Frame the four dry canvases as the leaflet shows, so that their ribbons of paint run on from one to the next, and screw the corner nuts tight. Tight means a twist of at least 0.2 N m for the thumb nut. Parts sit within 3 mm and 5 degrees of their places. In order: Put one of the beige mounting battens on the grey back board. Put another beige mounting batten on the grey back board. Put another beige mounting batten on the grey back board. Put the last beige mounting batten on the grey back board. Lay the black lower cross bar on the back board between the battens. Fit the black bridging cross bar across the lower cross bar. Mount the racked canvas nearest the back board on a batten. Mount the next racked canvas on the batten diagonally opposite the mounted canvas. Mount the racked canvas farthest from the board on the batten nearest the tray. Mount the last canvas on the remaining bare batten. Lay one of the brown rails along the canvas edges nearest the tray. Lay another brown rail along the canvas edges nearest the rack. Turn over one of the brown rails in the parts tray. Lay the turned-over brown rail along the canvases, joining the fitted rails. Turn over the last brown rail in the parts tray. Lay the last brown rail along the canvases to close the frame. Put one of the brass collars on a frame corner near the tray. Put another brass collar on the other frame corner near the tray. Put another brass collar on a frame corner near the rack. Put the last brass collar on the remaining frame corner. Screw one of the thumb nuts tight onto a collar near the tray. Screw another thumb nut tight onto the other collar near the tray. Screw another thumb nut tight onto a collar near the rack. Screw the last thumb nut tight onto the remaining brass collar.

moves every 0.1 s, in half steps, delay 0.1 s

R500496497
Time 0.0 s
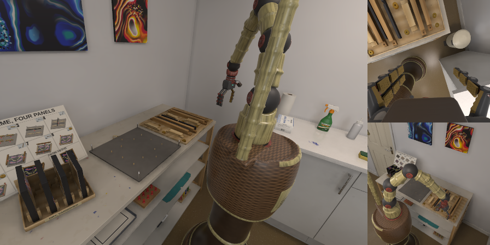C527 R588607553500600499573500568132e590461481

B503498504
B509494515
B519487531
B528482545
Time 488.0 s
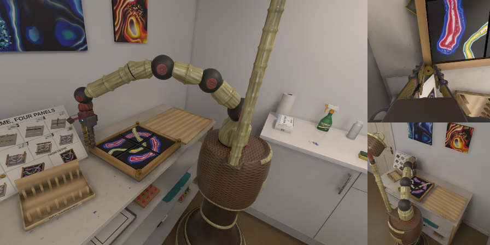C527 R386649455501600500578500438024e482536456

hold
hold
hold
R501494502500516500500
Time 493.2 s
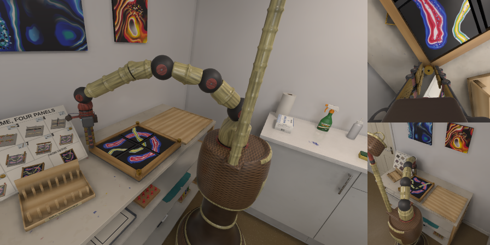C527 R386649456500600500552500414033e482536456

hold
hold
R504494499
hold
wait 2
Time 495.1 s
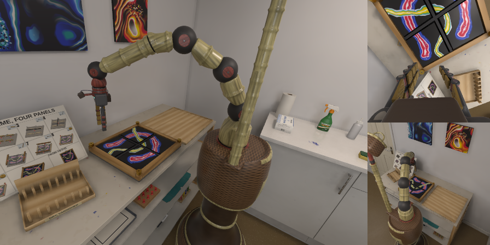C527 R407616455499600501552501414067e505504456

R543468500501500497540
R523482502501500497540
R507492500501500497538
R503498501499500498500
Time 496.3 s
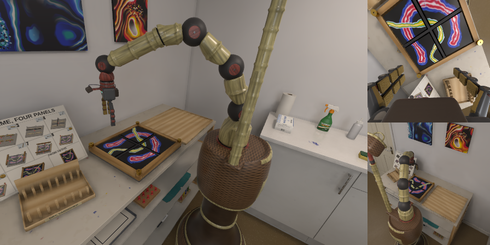C527 R416610455500600500552500414132e513497456

hold
hold
hold
hold
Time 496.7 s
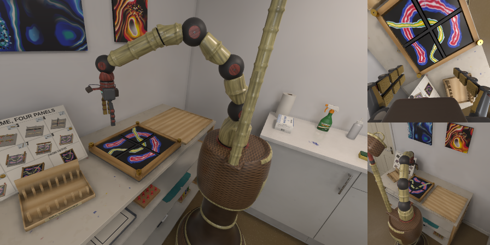C527 R416610455500600500552500414132e513497456

done
